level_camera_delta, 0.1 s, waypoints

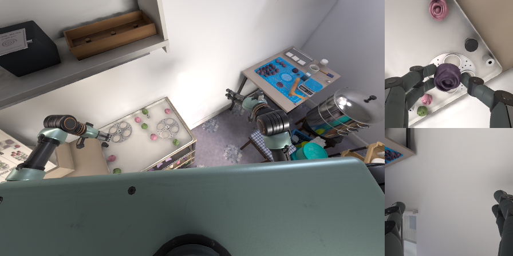R 237 459 402, -7 42 90, -100 0 -7, 126, tips 0 -75 146, 12 74 147, -12 74 147. L -501 673 268, 3 99 15, -98 0 22, 33, tips 0 25 145, 12 -25 146, -12 -26 147. Base. Camera 1658, 0 90 43, 100 0 0

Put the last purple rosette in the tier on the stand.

R501500499500500500500t500500500i500500500m500500500 L500500499500500500486t500493498i500505499m500506499 B471540570
